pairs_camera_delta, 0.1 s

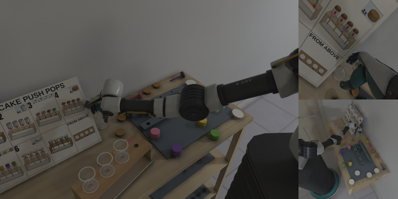R -221 71 1037, 0 77 64, -69 -47 55, 66, tips 15 5 125, 24 85 125, 6 87 125, -10 40 66, -22 39 60. Base. Camera 803, 1 -76 -65

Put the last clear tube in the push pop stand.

position x=+0 y=+0 z=+0 grip=-7 thumb thumb_x=+0 thumb_y=+2 thumb_z=+0 index index_x=+0 index_y=-5 index_z=+0 middle middle_x=+0 middle_y=-5 middle_z=+0 ring ring_x=+0 ring_y=+0 ring_z=+0 little little_x=+0 little_y=+0 little_z=+0 | base forward=+0 left=+0 turn_left=+0.0
